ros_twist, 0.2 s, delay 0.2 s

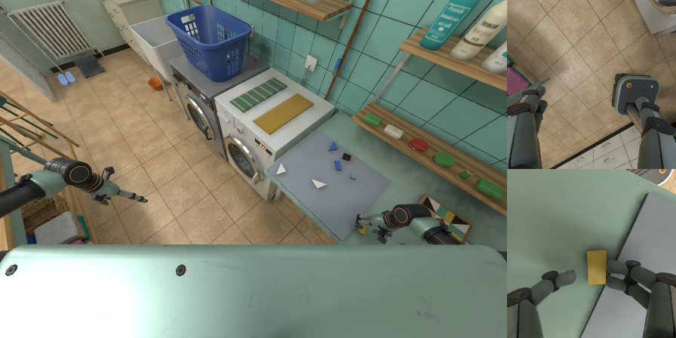R 265 -498 24, 1 3 -100, 45 89 3, 38, tips 0 -28 129, 12 27 131, -12 27 131. L 345 511 157, 0 0 -100, 0 -100 0, 126, tips 0 75 145, 12 -74 147, -12 -74 147. Base. Camera 118 0 801, 50 0 -87, 0 -100 0

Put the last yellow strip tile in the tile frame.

right_twist: {linear: {x: 0.000, y: 0.000, z: 0.000}, angular: {x: 0.00, y: 0.00, z: 0.00}}
right_gripper: {position: 0.038}
right_thumb: {thumb_x: 0.000, thumb_y: 0.000, thumb_z: 0.000}
right_index: {index_x: 0.000, index_y: 0.000, index_z: 0.000}
right_middle: {middle_x: 0.000, middle_y: 0.000, middle_z: 0.000}
left_twist: {linear: {x: 0.000, y: 0.000, z: 0.000}, angular: {x: 0.00, y: 0.00, z: 0.00}}
left_gripper: {position: 0.126}
left_thumb: {thumb_x: 0.000, thumb_y: 0.000, thumb_z: 0.000}
left_index: {index_x: 0.000, index_y: 0.000, index_z: 0.000}
left_middle: {middle_x: 0.000, middle_y: 0.000, middle_z: 0.000}
cmd_vel: {linear: {x: 0.000, y: 0.000}, angular: {z: 0.00}}
